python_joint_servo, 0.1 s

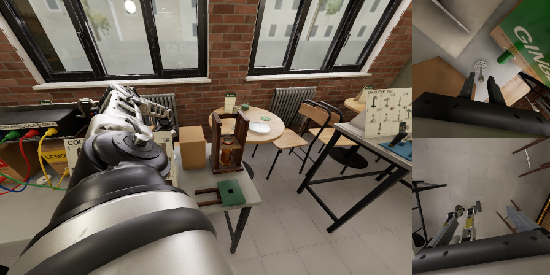R joints -14 120 19 127 115 -76 42, 325 -301 325, 0 0 -100, 0 -100 0, 110. L joints 54 91 -98 53 121 -57 -39, 213 715 86, 0 0 -100, -16 99 0, 29. Torso joints 480. Base. Head 60 35. Camera 84 76 589, 41 71 -58, 87 -50 0
right.servo_j([-0.246, 2.087, 0.338, 2.217, 2.010, -1.320, 0.741])
right.gripper.move(0.110)
left.servo_j([0.948, 1.592, -1.714, 0.922, 2.107, -0.993, -0.676])
left.gripper.move(0.029)
torso.move(0.480)
base.move(0.000, 0.000, 0.000)
head.move(1.050, 0.618)

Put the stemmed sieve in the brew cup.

left.gripper.move(0.004)
head.move(1.049, 0.618)
